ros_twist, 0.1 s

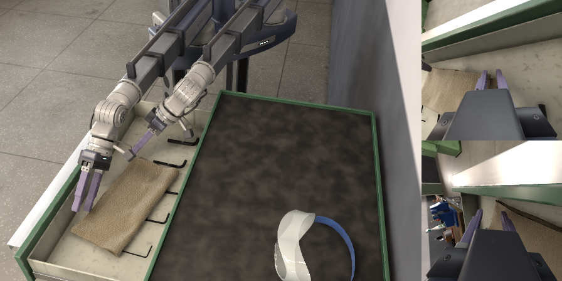R 580 -802 900, 46 -59 -66, -39 53 -75, 42. L 431 -597 879, -23 -62 -75, -71 63 -30, 19. Camera 1282 -861 1687, -64 39 -67, 52 86 0

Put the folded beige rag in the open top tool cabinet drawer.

right_twist: {linear: {x: 0.000, y: 0.000, z: 0.000}, angular: {x: 0.00, y: 0.00, z: 0.00}}
right_gripper: {position: 0.042}
left_twist: {linear: {x: 0.042, y: -0.043, z: -0.034}, angular: {x: 0.34, y: 0.19, z: -0.43}}
left_gripper: {position: 0.037}
